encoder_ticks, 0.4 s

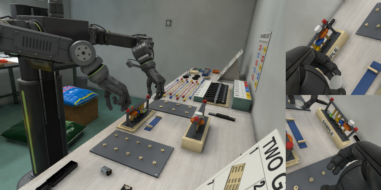R joints 103 62 -111 112 -97 42 -155, 519 -198 135, -5 9 -99, 86 50 0, 26, tips 12 20 105, 20 59 105, 5 58 105, -8 33 55, -18 33 50. L joints 84 28 -90 100 52 -67 60, 564 21 117, 1 0 -100, -95 31 0, 20, tips 13 -22 104, 20 -54 105, 6 -56 105, -9 -35 47, -18 -35 43. Torso joints 658. Base. Camera 829 -677 377, -39 86 -33, 90 43 6
3219,2752,787,3319,942,2529,288,26,12,20,105,20,59,105,5,58,105,-8,33,55,-18,33,50,3005,2371,1022,3185,2642,1283,2736,20,13,-22,104,20,-54,105,6,-56,105,-9,-35,47,-18,-35,43,658,0,0,2048

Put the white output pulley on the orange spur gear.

3232,2751,776,3320,948,2527,288,26,12,19,104,20,59,105,5,58,105,-8,34,56,-17,33,50,3039,2288,985,3234,2629,1232,2852,5,14,-31,102,19,-50,104,5,-53,104,-9,-36,47,-18,-35,43,655,0,0,2048
